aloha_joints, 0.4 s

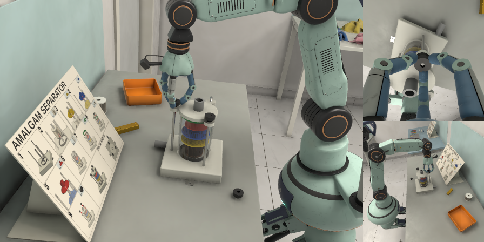R joints -6 5 87 -1 77 112, 446 43 209, 0 0 -100, -27 -96 0, 23, tips 0 -19 147, 15 10 146, -18 11 146. Torso joints 155. Base. Camera 494 969 685, -7 -86 -51, -100 4 7
[-0.101, 0.082, 1.518, -0.017, 1.345, 1.952, 0.16, 0.000, -0.019, 0.147, 0.015, 0.010, 0.146, -0.018, 0.011, 0.146, 0.155, 0.000, 0.000, 0.000]

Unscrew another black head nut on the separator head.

[-0.101, 0.081, 1.520, -0.017, 1.345, 1.057, 0.05, 0.000, -0.001, 0.139, -0.002, -0.002, 0.135, 0.001, 0.000, 0.136, 0.155, 0.000, 0.000, 0.000]
